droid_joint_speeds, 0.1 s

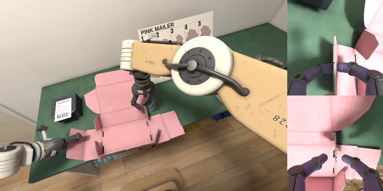R joints 90 -14 -142 32 -59 52 -117, 464 -109 91, -18 6 -98, -10 -99 -4, 28, tips 0 -23 146, 0 21 147. L joints 57 52 -81 101 -40 -14 -140, 434 211 54, 34 -46 -82, 4 -86 50, 0, tips 0 9 130, 0 -6 128. Torso joints 554. Base. Camera 179 -48 610, 55 -12 -83, -31 -95 -7

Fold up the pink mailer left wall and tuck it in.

[-0.20, -0.03, -0.04, -0.10, 0.16, -0.18, 0.09, 0.82, 0.000, 0.022, -0.002, 0.000, 0.000, 0.000, 0.00, 0.00, 0.00, 0.00, 0.00, 0.00, 0.00, 1.00, 0.000, 0.000, 0.000, 0.000, 0.000, 0.000, 0.000, 0.000, 0.000, 0.00]
